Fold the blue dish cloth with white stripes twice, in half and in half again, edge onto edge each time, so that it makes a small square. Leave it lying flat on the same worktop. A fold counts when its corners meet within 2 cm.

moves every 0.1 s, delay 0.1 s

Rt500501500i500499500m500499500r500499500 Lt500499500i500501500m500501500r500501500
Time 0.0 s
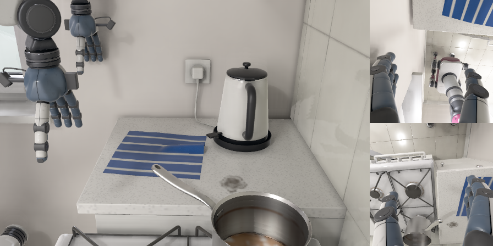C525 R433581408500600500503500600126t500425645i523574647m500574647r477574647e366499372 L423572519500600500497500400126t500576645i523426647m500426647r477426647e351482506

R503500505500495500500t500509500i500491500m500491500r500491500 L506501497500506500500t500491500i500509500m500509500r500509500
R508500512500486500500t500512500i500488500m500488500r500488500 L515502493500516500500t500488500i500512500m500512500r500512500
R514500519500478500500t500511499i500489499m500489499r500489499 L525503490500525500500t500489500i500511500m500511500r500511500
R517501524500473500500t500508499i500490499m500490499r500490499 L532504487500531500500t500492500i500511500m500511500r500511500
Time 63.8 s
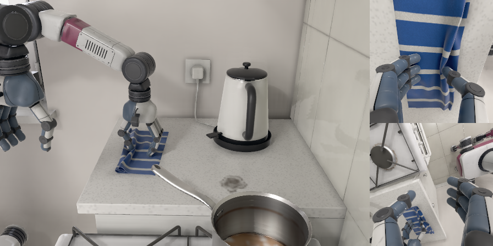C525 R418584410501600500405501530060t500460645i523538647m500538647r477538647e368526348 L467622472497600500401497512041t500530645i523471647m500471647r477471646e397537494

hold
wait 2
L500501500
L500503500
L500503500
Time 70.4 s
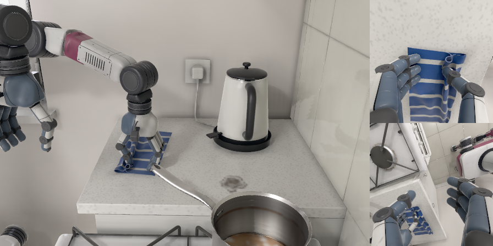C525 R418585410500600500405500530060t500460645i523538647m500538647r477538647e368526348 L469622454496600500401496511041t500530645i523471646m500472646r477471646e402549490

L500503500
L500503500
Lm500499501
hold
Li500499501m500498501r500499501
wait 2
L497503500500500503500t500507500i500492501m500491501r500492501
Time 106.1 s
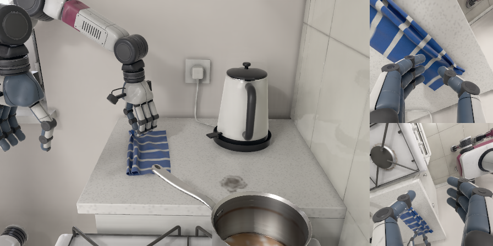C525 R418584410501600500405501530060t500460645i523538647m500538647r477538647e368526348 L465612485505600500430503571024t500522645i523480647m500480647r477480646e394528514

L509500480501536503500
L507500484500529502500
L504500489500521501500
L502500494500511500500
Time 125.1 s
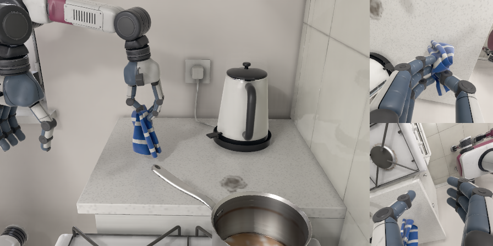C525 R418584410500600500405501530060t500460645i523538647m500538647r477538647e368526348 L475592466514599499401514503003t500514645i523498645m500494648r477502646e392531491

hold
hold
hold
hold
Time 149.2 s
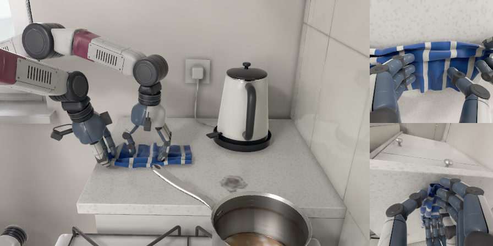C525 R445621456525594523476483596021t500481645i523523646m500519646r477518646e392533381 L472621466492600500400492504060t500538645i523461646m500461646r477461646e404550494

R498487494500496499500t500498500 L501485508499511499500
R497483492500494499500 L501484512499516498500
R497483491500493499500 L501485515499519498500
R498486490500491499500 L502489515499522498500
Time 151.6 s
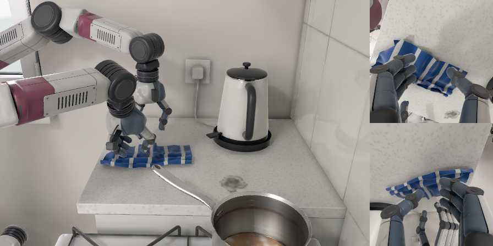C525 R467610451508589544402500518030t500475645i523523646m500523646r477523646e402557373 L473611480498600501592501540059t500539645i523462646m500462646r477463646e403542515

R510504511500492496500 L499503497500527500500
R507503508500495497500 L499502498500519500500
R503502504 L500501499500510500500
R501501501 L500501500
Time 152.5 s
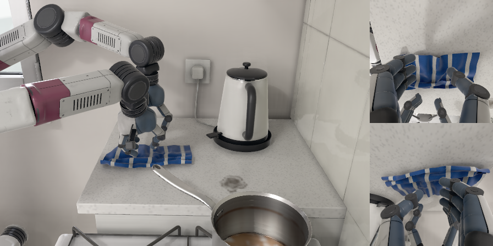C525 R471611456507589545400505504030t500475645i523523646m500523646r477523646e405560381 L473612479498600501600502496059t500539645i523462646m500462646r477463646e404544516

Rt500459503i500563492m500540502r500563492
Rt500460499i500559485m500541498r500559485
Rt500468495m500529495
Rm500514496
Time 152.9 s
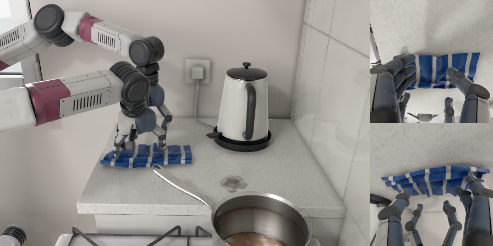C525 R471612456507589545400505504100t500443650i523581644m500560650r477581644e405561381 L473612479498600501600502496059t500539645i523462646m500462646r477463646e404544516

Rt500490497i500511492r500510492
Ri500508493r500508493
hold
Le498497497
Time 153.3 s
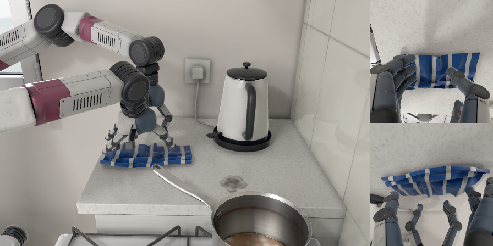C525 R471612456507589545400505504126t500425645i523600632m500574647r477599632e405561381 L473612479498600501600502496059t500539645i523462646m500462646r477463646e404544516

Le496492490
Le494490486
Le494490483
R500500500 L500500500e494491481
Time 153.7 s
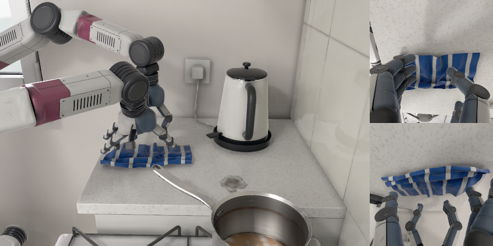C525 R471612456507589545400505504126t500424645i523602629m500574646r477602629e405561381 L473612479498600501600502496059t500539645i523462646m500462646r477463646e403541512

Le493492480
hold
Le498498493
hold
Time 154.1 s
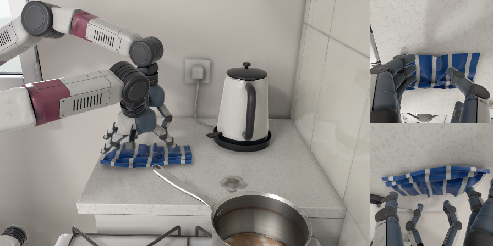C525 R471611456507589545400505504126t500424645i523602629m500574646r477602629e404560381 L473612478498600501600502496059t500539645i523462646m500462646r477463646e400538506

hold
hold
R500500500t500501500m500499500 L500500500t500499500i500501500m500501500r500501500
R502502500498498501500t500510500m500490500 L501501498499498500500t500498500
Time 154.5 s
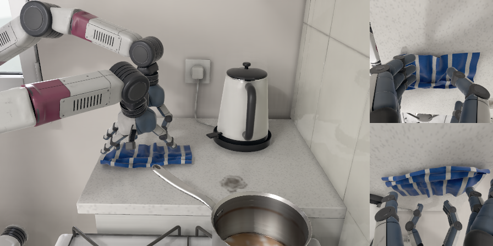C525 R471612456507589545400505504126t500424645i523602629m500574646r477602629e405561381 L473612479498600501600502496059t500539645i523462646m500462646r477463646e400538505

R503505501496495501500t500512500m500488500 L501503496498496500500t500493499i500504500m500504500r500504500
R503506502495494501500t500511500m500489500 L501505496497495500500t500497500i500501500m500501500r500501500
R502506501496495501500t500508499m500489500 L501506496497496500500t500493500i500504500m500504500r500504500
R502507500497497501500t500507499m500489500 L501506495498497500500t500502501i500500501m500500501r500499500
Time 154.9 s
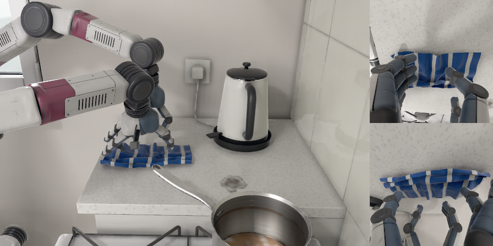C525 R472613456503591541400504499109t500435646i523602629m500562647r477602629e406562386 L473613477498600498600502501053t500535644i523464646m500465646r477465646e401539505

R502508500t500506500m500489500 L501507496i500499500m500499500r500499500
R502507500t500507500m500489500 L501508497i500499500m500499500r500499500
R501507500t500507500m500489500 L501509497
R500508500t500508500m500488500 L501510498
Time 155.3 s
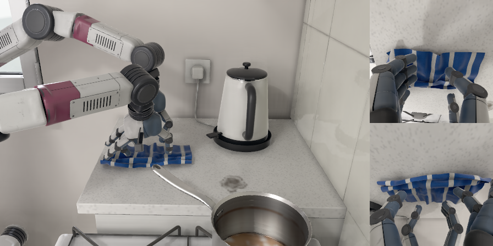C525 R473616456501592539400503496091t500441645i523602629m500550647r477602629e406563389 L473616476498600496600502504053t500536645i523465647m500465647r477465646e402540504

R500508500t500509500m500495500 L501510499
R500507500500499500500t500509500m500495500 L500508500
R500506500t500509500m500496500 L500507500
R500504500500500500500t500509500
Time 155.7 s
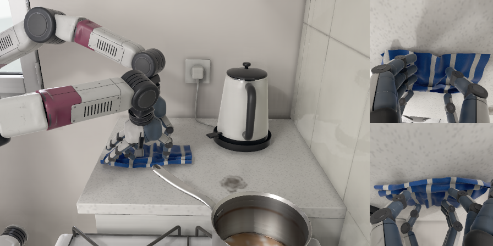C525 R473620456501592539400503495070t500451645i523602629m500539647r477602629e407565389 L474620475498600496600502504054t500537645i523464647m500465647r477465646e402542504

Rt500509500 L500502500
Rt500504499i500499501m500488498r500499501
Ri500501500m500499500r500501500
Rt500506499i500500501m500492499r500500501
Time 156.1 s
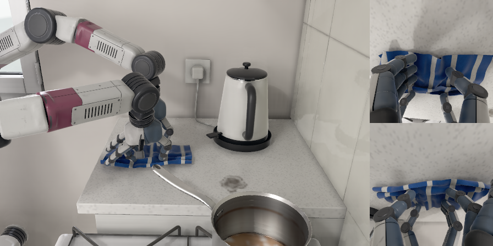C525 R473621456501592539400503495056t500460645i523602629m500533646r477602629e407566389 L474622475498600496600502504054t500537645i523464647m500465647r477465646e403543504

Rt500502500i500501500m500505501r500500499
Rr500499500
Rr500501499
hold
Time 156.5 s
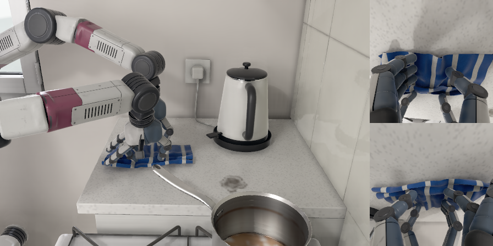C525 R473621456501592539400503495053t500463645i523602629m500533647r477601630e407566389 L474622475498600496600502504054t500537645i523464647m500465647r477465646e403543504

hold
R500502500 L500501500
R501505500500499501500 L501504500
R501508500 L501506500
R501507501500500501500 L501506500
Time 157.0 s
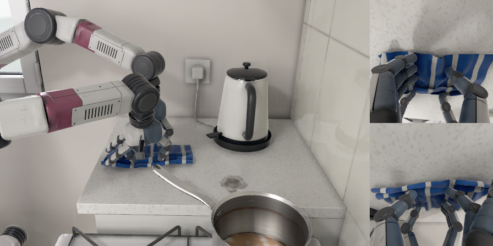C525 R473621456500592539400502495055t500462645i523603629m500535647r477603629e407566389 L474622475498600496600502504054t500537645i523464647m500465647r477465646e403543504

R500504501 L500504500
R500504501
R501505501m500501500
R501505501
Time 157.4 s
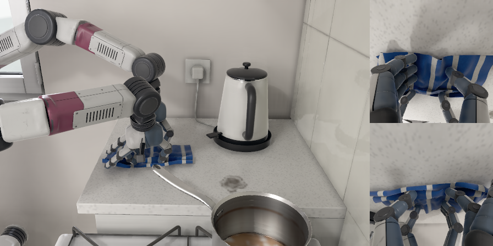C525 R473623456499592539400501495055t500462645i523603629m500535647r477603629e407567390 L474623475499600496600502504055t500537645i523464646m500465647r477465646e403544504

hold
Rm500502501
R501503501 Lt500501499
hold
Rm500503501
Lt500501500
hold
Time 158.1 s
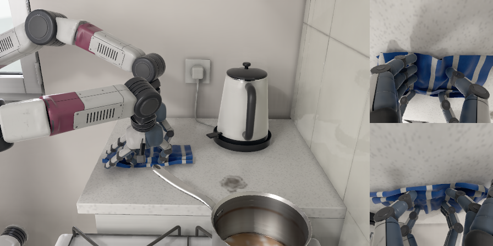C525 R473623456499592539400501495055t500462645i523603629m500535646r477603629e407568390 L474623475498600497600502504055t500537644i523465646m500465647r477465646e403544504

R501503501500500500500 L501503500501500500500i500500501
R501503500501499501500m500503502 L501503500502500501500
L501503500503500501500t500500501m500499500
R501504501
R500504501500500500500m500503501 L500503500
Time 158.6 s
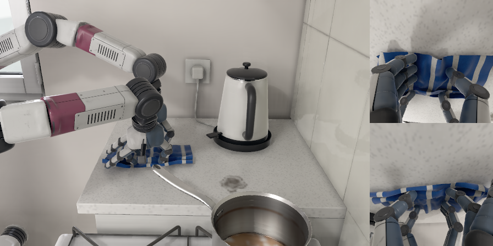C525 R473623456497592540400500494055t500463645i523603629m500535647r477603629e407568391 L474623475497600499600503504055t500537644i523464647m500465647r477465646e403545502

Rm500504501
Lt500501501
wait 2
R501504500501500500500t500501500
R501504500502499501500
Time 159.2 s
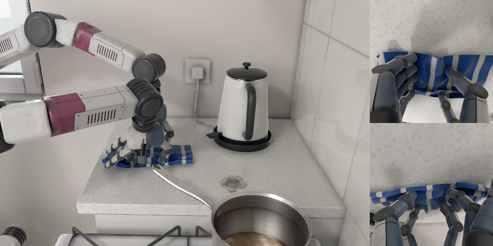C525 R473623456497592540400499494055t500462645i523603629m500535647r477603629e407569391 L474623475498600500600502504055t500537645i523464647m500464647r477465646e403545502

hold
R500505501
R500505501500500501500 L500504500
R500504501
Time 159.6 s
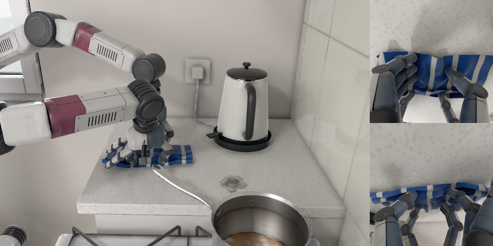C525 R473623456496591542400499493056t500463645i523603629m500536647r477603629e407569391 L474623475498600500600502504055t500537645i523464647m500464647r477465646e403545502

Rm500503500 Lt500502500i500500499
hold
Rm500502500
hold
Rt500500501m500501500
Rt500507501m500493500 Lt500493500i500507500m500508500r500507500
Rt500512500m500488500 Lt500488500i500511500m500512500r500512500
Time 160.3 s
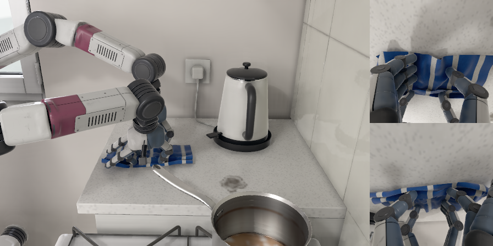C525 R473623456496591542400499494057t500463645i523603629m500537647r477603629e407569391 L474623475498600500600502504055t500537645i523465646m500464647r477465646e403545502

Rt500512500m500488500 Lt500488500i500511500m500512500r500512500
R499504500500499501500t500513500m500487500 Lt500488500i500511500m500511500r500511500
Rt500503499m500496499 Lt500497499i500501500m500502500r500501500
Rt500507498i500496503m500491497r500496503 Lt500494498i500502500m500503499r500503499
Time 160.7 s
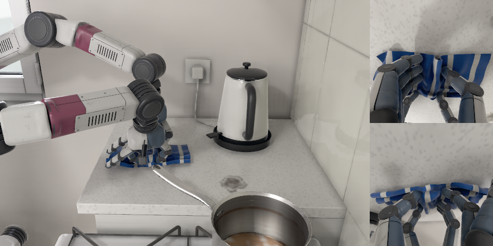C525 R473623456497591542400499494039t500470645i523603629m500527647r477603629e407569391 L474623475498600500600502504035t500528645i523475646m500475647r477476646e403545502

Rt500509498i500494505m500489497r500494505 L500504500500500500500t500493498i500503499m500504499r500503499
Rt500509498i500494505r500494505 Li500503500
Ri500494505r500494505
R500504500t500506499i500494505m500496499r500494505 Li500502500r500502500
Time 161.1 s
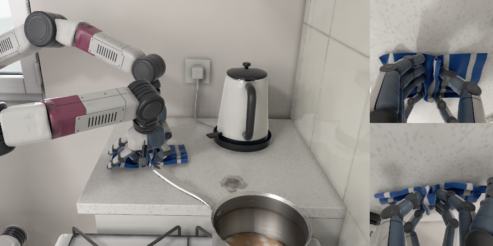C525 R473623456496590542400499493022t500476644i523599632m500516645r477599632e407569391 L474623475498600500600502504024t500521643i523479645m500480646r477480646e403545502

Rt500505499i500493505m500497499r500493505 Lt500498500m500502500
Ri500493504r500493504 L500503500i500502500r500502500
R500504501t500504500i500493504m500498500r500493504 Lt500498500
Rt500502500i500493504m500500501r500493504 L501504500i500502500m500502500
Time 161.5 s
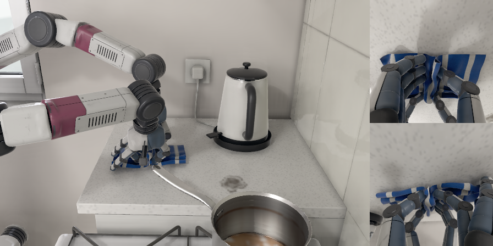C525 R473623456496590542400499493012t500482643i523590639m500511643r477590639e407570391 L474623475498600500600502504018t500518643i523481645m500482646r477482645e403545502

Rt500501501m500501501r500494503 Lt500498500r500501500
Rt500500501i500498501m500502501r500499500
Ri500502499m500502501r500505497 Lr500501500
R500505500i500504497m500503501r500508495
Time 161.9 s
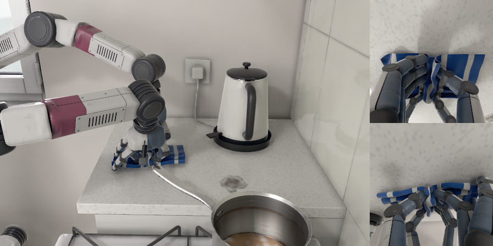C525 R473623456496590542400498493012t500483643i523587641m500512645r477584642e408570391 L474623475498600500600502504014t500516643i523483645m500484645r477483645e403545502

Rt500499501i500506496r500509495 Lt500501501i500500501
Ri500507495m500502501r500508495 Lt500502501m500500501r500500501
Ri500506496m500502501r500506496 Lt500503501m500499501
Rt500501500i500505497m500499500r500504497 Lt500500501i500501500m500501500r500501500
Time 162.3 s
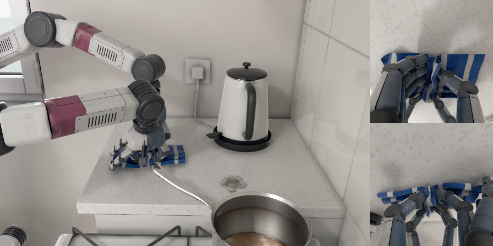C525 R473623456496590543400499493013t500483644i523593636m500513645r477594636e407570391 L474623475498600500600502504015t500516643i523483645m500484646r477484646e403545502

R500504500t500504499i500499501m500493498r500499501 Lt500496499i500502500m500502500r500502500
R500504500499499502500t500505499i500494505m500492497r500493504 L501503500
R500504500499499503500r500493505 Li500502500m500503500r500503500
Rt500505499i500494504m500495498r500493504 Lt500497499i500502500
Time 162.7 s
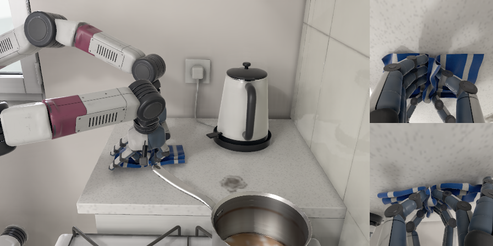C525 R473623456495591542400498492007t500484643i523593637m500508644r477592637e408570392 L474623475498600500600502504011t500514643i523485645m500486646r477486646e403545502

R500503500500499502500i500497502r500493504 Lm500502500r500502500
R500503500500499503500t500504499r500493504 Li500502500
Rt500504499i500497502r500494503 Lt500498500m500501500r500501500
R499504501m500496499r500494503 Lm500501500r500501500
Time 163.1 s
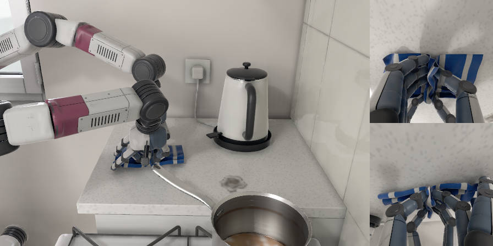C525 R474623456492590542400495492003t500486643i523589640m500507643r477584642e408571394 L474623475498600500600502504007t500512642i523487645m500488645r477488645e403545502

R499504501500499501500i500498501r500495503 Lm500501500
Lt500498500i500501501m500502500r500501500
Ri500499500 Lr500501500
Ri500498501 Li500501500
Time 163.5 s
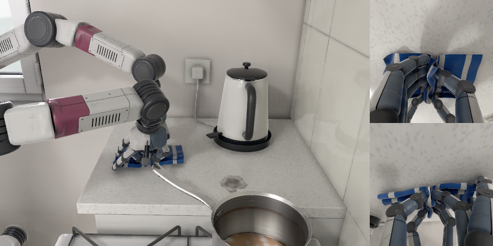C525 R473623456491590542401495491003t500486643i523586642m500507643r477579645e408571395 L474623475498600500600502504005t500511643i523488645m500489645r477489645e403545502

Rt500504499i500497502r500499500 Lt500498500i500501500m500502500r500502500
Ri500496502 Li500501500
Ri500498501 Li500501500
Lt500498499i500501500m500502500r500502500
Ri500498501 Lt500497499i500501500
hold
Li500501500m500502500
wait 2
Lm500503499r500501500
hold
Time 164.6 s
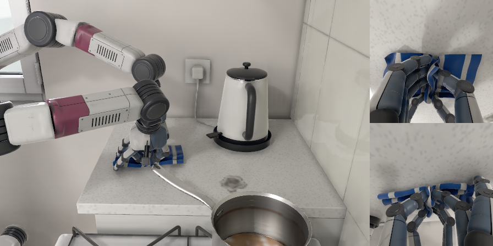C525 R473623456491590542401495491003t500486643i523582644m500507643r477577645e408571395 L474623475498600500600502504002t500510643i523490645m500490646r477491645e403545502

R500503501t500505499m500494498 Lt500496498i500502500
R500499501t500506499m500493498 L500498500t500495498m500504499r500502499
R500494501500500501500t500506498m500493497 L500492501
R500486500t500507498m500492497 L501485501
R500480500501500499500t500504499i500499500m500496499 L501480500i500501500
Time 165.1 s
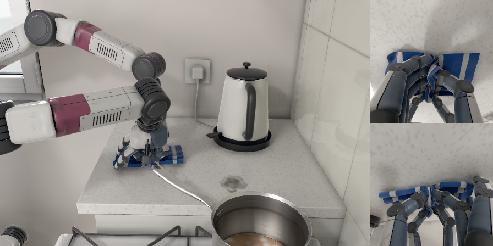C525 R474622456491590542401494491002t500487643i523581644m500507644r477577645e408571396 L474621475498600500600502504002t500509643i523492645m500490646r477493645e403544502

R501477500501501494500t500502500i500500499m500499500r500503499 L502477500500500497500
R504475500500503491500i500502499r500505498 L504475500500500495500
R506472500500503488500i500504498r500506497 L506472500500500493500r500501500
R508472501500503487500i500504498r500505497 L508473501500500492500
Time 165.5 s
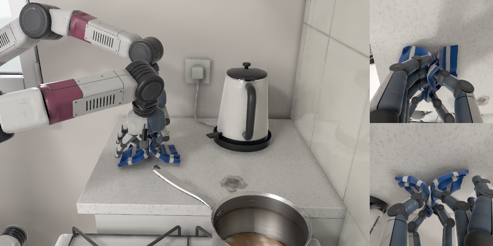C525 R475611457500591543400503493003t500487644i523582643m500508645r477581644e407564392 L475611475503600500600497504002t500509643i523492645m500490646r477493645e400539503

R512474500501502489500t500503499i500503498r500504498 L513474501500500491500t500495498
R516476500500502491500m500497499 L516476500500500491500i500501500m500505499
R518481501500502492500 L518481500500500492500r500501500
R517486501500502492500 L517486501499500493500
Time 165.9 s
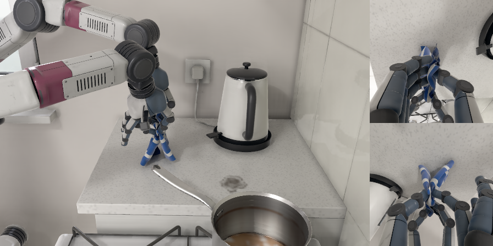C525 R480601457514589542402518496003t500487644i523585641m500508645r477586641e405557389 L480601475515599500599485504002t500509643i523493645m500490646r477493645e397534503

R516492500500501493500i500501500 L516492500499500493500
R513495500500501495500 L513495500500500494500r500501500
R507498500 L507498500
hold
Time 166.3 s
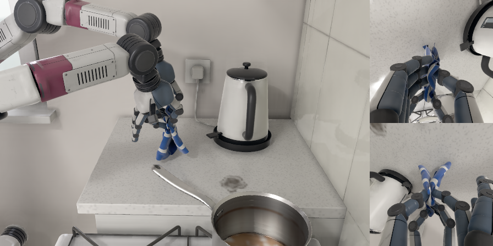C525 R487596457524588542404527498003t500487644i523587641m500508645r477586641e405556392 L487596475525597499597476504001t500509643i523493645m500490646r477494645e398535502

hold
hold
hold
hold
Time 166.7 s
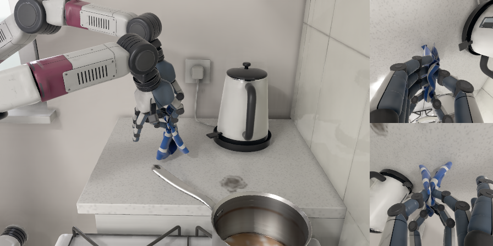C525 R487596457524588542404528498003t500487644i523586641m500508645r477586641e405556392 L487596475525597499597475504001t500509643i523493645m500490646r477494645e398535502

R500501500
hold
hold
hold
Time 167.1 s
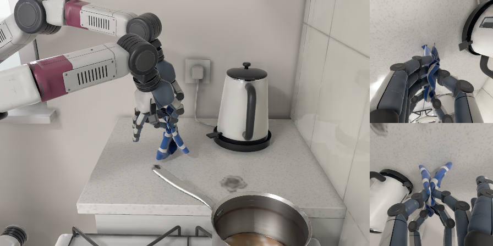C525 R487596457524588542404528498003t500487644i523586641m500508645r477586641e405556392 L487596475525597499597475504001t500509643i523493645m500490646r477494645e398535502

hold
hold
hold
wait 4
R500504500500501497500 L499503500500500498500
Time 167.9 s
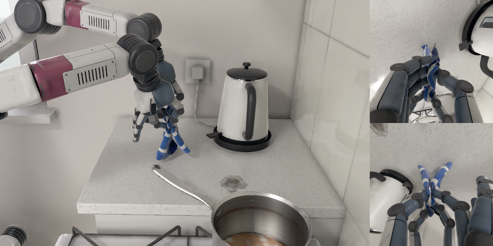C525 R487596457524588542404528498003t500487644i523586641m500508645r477586641e405556392 L487596475525597499597475504001t500509643i523493645m500490646r477494645e398535502

R499507500500501494500 L498507500500500495500
R497507499501501493500 L496508500500500494500
R495507499501501494500 L495508501500500494500i500501500
R492508500500501495500 L493507501500500495500m500506498
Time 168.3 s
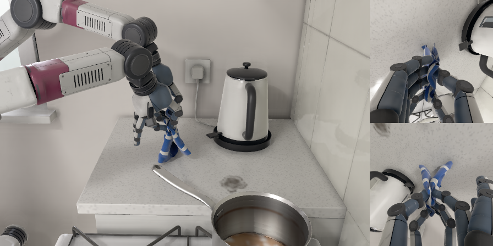C525 R487598457531586542406534500003t500487644i523586641m500508645r477586641e404555386 L487598475530595499595470504001t500509643i523493645m500490646r477494645e395531503

R490507500500501497500 L490506501499500497500t500495498
R487505500500500498500 L487505501499500498500
R485504500 L485505500500500499500
R482504500500500500500 L482504500
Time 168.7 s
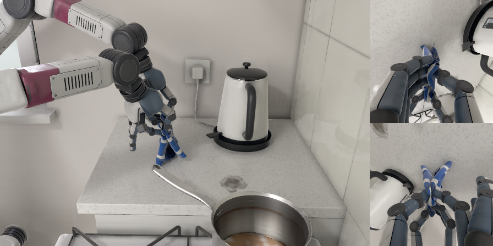C525 R483601457536584541408539501003t500487644i523586641m500508645r477586641e402553380 L483601475535594498593465504001t500509643i523494645m500490646r477494645e391525504

R480504500 L480504500
R481503500 L482503500r500501500
R486502500 L486502500
R493502499 L492501500
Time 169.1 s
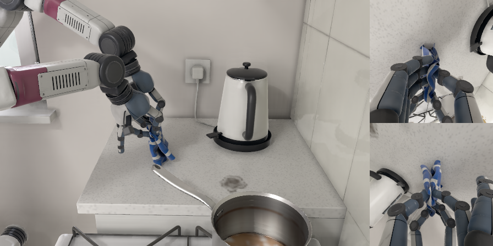C525 R475602457537583541408540501003t500487644i523586641m500508645r477586641e400550374 L475602475536593498593464504001t500509643i523494645m500490646r477494645e386519504

R498501500
hold
hold
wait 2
R500499500
